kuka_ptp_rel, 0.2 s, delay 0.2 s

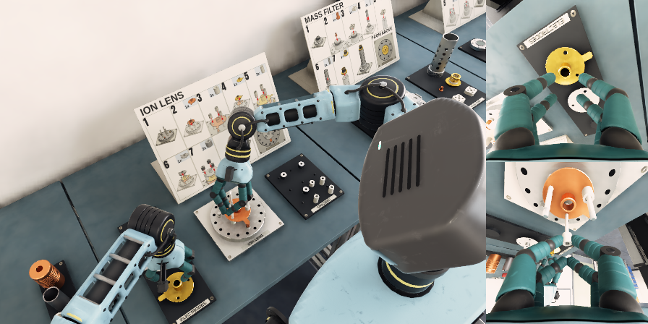R joints 88 21 -98 81 -59 69 17, 446 36 120, -30 43 -85, -82 -58 0, 8, tips 18 -12 130, 19 12 130, -19 5 128, -19 -6 128. L joints 74 62 -86 119 -102 84 119, 407 227 69, 0 0 -100, 48 88 0, 32, tips 18 24 131, 19 -24 131, -19 -24 131, -19 23 131. Torso joints 729. Base. Camera 11 264 892, 54 -34 -77, -57 -82 -4

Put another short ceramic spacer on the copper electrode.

R: PTP_REL {A1 -1.51, A2 -0.29, A3 -0.65, A4 -0.66, A5 -0.78, A6 -1.14, A7 -0.88}
R: GRIP(0.0)
L: GRIP(31.7)
